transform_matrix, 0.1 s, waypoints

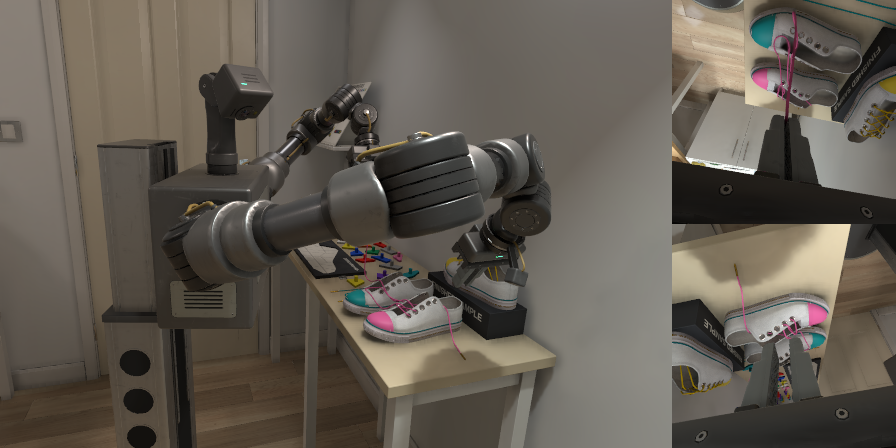R 528 -165 214, -19 55 -81, -95 -31 0, 12. L 407 219 315, 11 -48 -87, 97 24 -1, 2. Base. Camera 228 -906 507, 7 97 -25, 100 -6 4
right matrix: 0.251 -0.950 -0.186 0.528 -0.772 -0.313 0.553 -0.165 -0.584 0.004 -0.812 0.214; gripper: 0.012
left matrix: -0.218 0.969 0.113 0.407 0.843 0.245 -0.479 0.219 -0.492 -0.009 -0.870 0.315; gripper: 0.002
base: 0.000 0.000 0.000

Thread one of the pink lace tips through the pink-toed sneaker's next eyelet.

right matrix: 0.244 -0.952 -0.184 0.529 -0.772 -0.305 0.557 -0.166 -0.586 0.006 -0.810 0.214
left matrix: -0.240 0.967 0.088 0.416 0.902 0.255 -0.348 0.200 -0.359 -0.005 -0.933 0.275; gripper: 0.000
